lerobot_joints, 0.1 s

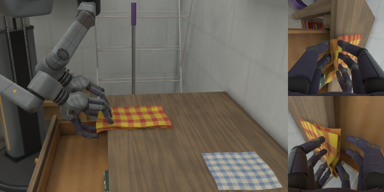R joints 33 43 -56 67 -74 38 -59, 713 -148 776, 39 61 -69, -53 -46 -71, 61, tips 22 -40 176, 22 40 176, -22 40 176, -22 -40 176. L joints 69 -13 -106 47 -141 91 122, 648 -76 800, 47 56 -68, 44 52 73, 1, tips 22 12 176, 22 -8 177, -22 -9 177, -22 13 177. Torso joints 705. Camera 1467 -866 1314, -57 73 -38, 79 62 1
{"right_j1.pos": 33.3, "right_j2.pos": 43.3, "right_j3.pos": -56.4, "right_j4.pos": 67.1, "right_j5.pos": -74.1, "right_j6.pos": 37.8, "right_j7.pos": -59.5, "right_grip.pos": 40, "right_thumb_x.pos": 22.0, "right_thumb_y.pos": -40.0, "right_thumb_z.pos": 176.1, "right_index_x.pos": 22.1, "right_index_y.pos": 40.2, "right_index_z.pos": 176.1, "right_middle_x.pos": -22.1, "right_middle_y.pos": 40.4, "right_middle_z.pos": 175.8, "right_ring_x.pos": -22.1, "right_ring_y.pos": -39.5, "right_ring_z.pos": 175.7, "left_j1.pos": 68.5, "left_j2.pos": -13.1, "left_j3.pos": -105.7, "left_j4.pos": 46.9, "left_j5.pos": -140.5, "left_j6.pos": 91.4, "left_j7.pos": 122.2, "left_grip.pos": 1, "left_thumb_x.pos": 21.8, "left_thumb_y.pos": 11.7, "left_thumb_z.pos": 176.4, "left_index_x.pos": 22.1, "left_index_y.pos": -8.5, "left_index_z.pos": 176.8, "left_middle_x.pos": -22.1, "left_middle_y.pos": -8.5, "left_middle_z.pos": 177.0, "left_ring_x.pos": -22.1, "left_ring_y.pos": 12.6, "left_ring_z.pos": 177.1, "t1.pos": 705.3}

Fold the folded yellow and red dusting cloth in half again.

{"right_j1.pos": 33.3, "right_j2.pos": 42.7, "right_j3.pos": -56.3, "right_j4.pos": 66.1, "right_j5.pos": -73.8, "right_j6.pos": 38.0, "right_j7.pos": -60.3, "right_grip.pos": 40, "right_thumb_x.pos": 22.1, "right_thumb_y.pos": -39.3, "right_thumb_z.pos": 175.8, "right_index_x.pos": 22.1, "right_index_y.pos": 39.8, "right_index_z.pos": 176.0, "right_middle_x.pos": -22.1, "right_middle_y.pos": 40.5, "right_middle_z.pos": 175.7, "right_ring_x.pos": -22.1, "right_ring_y.pos": -39.8, "right_ring_z.pos": 175.7, "left_j1.pos": 68.5, "left_j2.pos": -13.2, "left_j3.pos": -105.7, "left_j4.pos": 46.7, "left_j5.pos": -140.5, "left_j6.pos": 91.3, "left_j7.pos": 122.1, "left_grip.pos": 0, "left_thumb_x.pos": 21.9, "left_thumb_y.pos": -24.1, "left_thumb_z.pos": 155.0, "left_index_x.pos": 22.1, "left_index_y.pos": 41.2, "left_index_z.pos": 140.3, "left_middle_x.pos": -22.1, "left_middle_y.pos": 41.9, "left_middle_z.pos": 140.4, "left_ring_x.pos": -22.1, "left_ring_y.pos": -38.7, "left_ring_z.pos": 141.4, "t1.pos": 705.2}
